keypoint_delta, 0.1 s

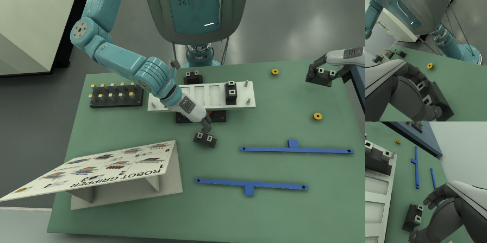R -30 558 220, -1 100 0, 81 1 -58, 63, tips 15 8 125, 21 86 125, 4 86 126. L 426 594 387, 0 100 0, 93 0 -37, 48, tips 15 -15 124, 22 -78 125, 5 -78 125. Base. Camera 678, -12 92 36, 99 13 0

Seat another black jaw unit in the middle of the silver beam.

R518529474490502482516498509t500500500i500500500m500500500 L453474500489500515511500484t502473494i498518496m500510497 B500500500
